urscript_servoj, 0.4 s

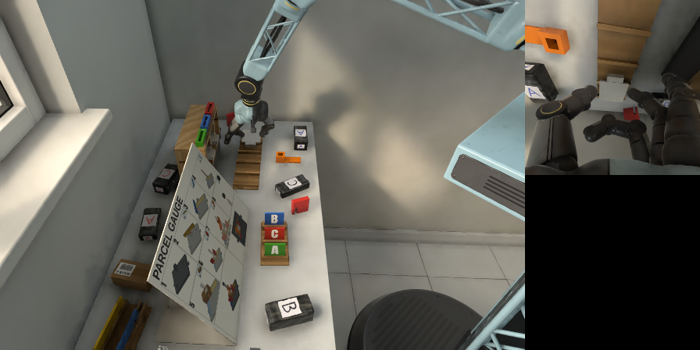R joints -23 68 -11 81 -16 21 -17, 857 146 88, 26 -20 -94, 63 78 1, 52, tips 0 -39 176, 30 91 178, 0 37 179, -30 -25 119. Torso joints 730. Base. Camera 17 814 840, 57 -48 -67, -65 -76 0
servoj([-0.3938, 1.1881, -0.1901, 1.4215, -0.2863, 0.3675, -0.2929])
rq_move(167)
set_thumb([0.000, -0.039, 0.176])
set_index([0.030, 0.091, 0.178])
set_middle([0.000, 0.037, 0.179])
set_ring([-0.030, -0.025, 0.119])
set_torso([0.730])
set_base([0.000, 0.000, 0.0000])

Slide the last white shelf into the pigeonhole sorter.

servoj([-0.3772, 1.2667, -0.1826, 1.3077, -0.2497, 0.4377, -0.2539])
rq_move(168)
set_middle([0.000, 0.036, 0.179])
set_base([0.000, 0.000, -0.0001])
